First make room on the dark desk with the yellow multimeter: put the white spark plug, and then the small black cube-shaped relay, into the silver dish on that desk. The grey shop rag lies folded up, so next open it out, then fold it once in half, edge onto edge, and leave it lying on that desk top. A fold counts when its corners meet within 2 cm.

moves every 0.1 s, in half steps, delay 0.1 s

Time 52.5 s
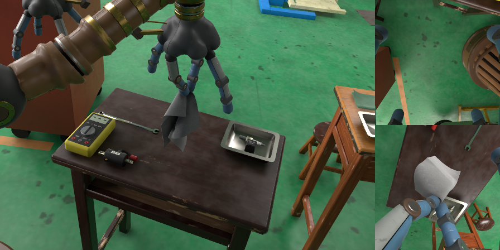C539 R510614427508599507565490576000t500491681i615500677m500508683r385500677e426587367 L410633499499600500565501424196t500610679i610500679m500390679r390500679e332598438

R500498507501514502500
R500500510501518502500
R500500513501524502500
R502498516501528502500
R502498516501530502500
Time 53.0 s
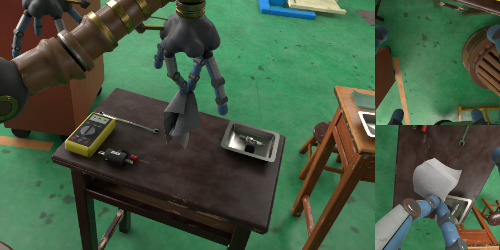C539 R510615430508600506577490563000t500491681i615500677m500508683r385500677e427586369 L410633499499600500565501424196t500610679i610500679m500390679r390500679e332598438

R501500514501530502500
R502498516501528502500
R500498517501528502500
R502500516501530502500
R502500516501530502500
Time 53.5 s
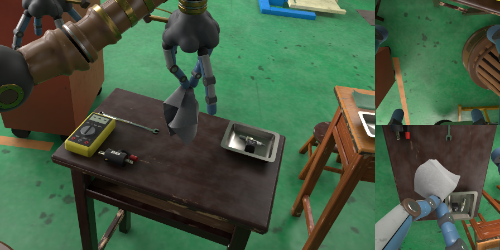C539 R511615435507600504592492539000t500491681i615500677m500508683r385500677e427584374 L410633499499600500565501424196t500610679i610500679m500390679r390500679e332598438

R502498516501530502500
R501498514503530500500
R499500516501528502500
R499500516501528502500
R502498516501530502500
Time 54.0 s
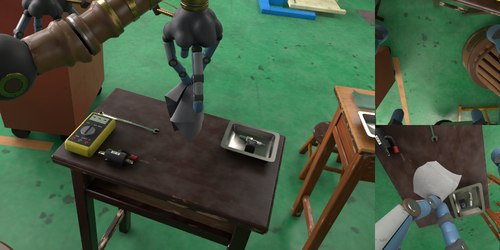C539 R512615440506600504599494508000t500491681i615500677m500508683r385500677e428581380 L410633499499600500565501424196t500610679i610500679m500390679r390500679e332598438

R502500516501530502500
R502500516501530502500
R502500513501530502500
R501498514503528500500
R501498514503528500500
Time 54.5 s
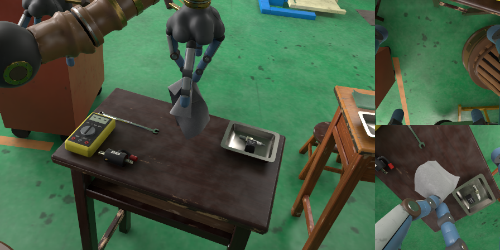C539 R513616444505600503598496482000t500491681i615500677m500508683r385500677e428578384 L410633499499600500565501424196t500610679i610500679m500390679r390500679e332598438

R502498513501530502500
R504500515501530502500
R502500516501530502500
R499500516501530502500
R501498514501528502500
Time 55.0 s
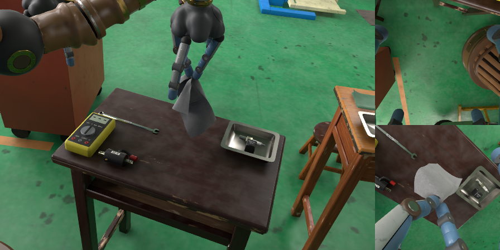C539 R513616449504600503588498452000t500491681i615500677m500508683r385500677e429574389 L410633499499600500565501424196t500610679i610500679m500390679r390500679e332598438

R502498513501528502500
R501500512501524502500
R500498510500520500500
R500498507502516499500
R500498503502510499500
